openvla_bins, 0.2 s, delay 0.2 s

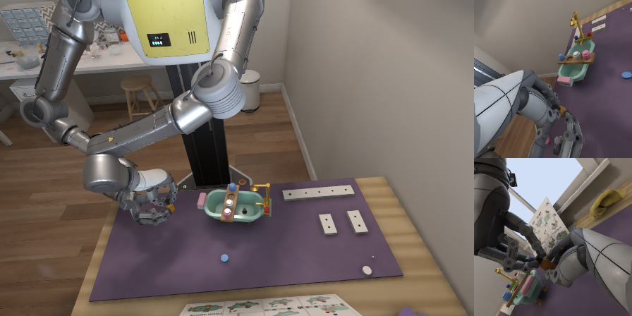R -228 164 796, 100 -2 7, 6 71 -70, 17, tips 16 33 134, 26 66 135, 8 66 135, -11 46 60. L -221 133 769, 6 69 72, -73 52 -45, 7, tips 16 -37 135, 26 -60 135, 7 -59 135, -12 -46 60. Base. Camera 780, -5 -69 -72

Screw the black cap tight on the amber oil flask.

128 128 128 128 128 128 6 128 128 128 128 128 128 128 128 128 128 128 128 128 128 128 128 128 128 19 130 135 130 129 124 129 128 125 129 128 128 128 128 128 128
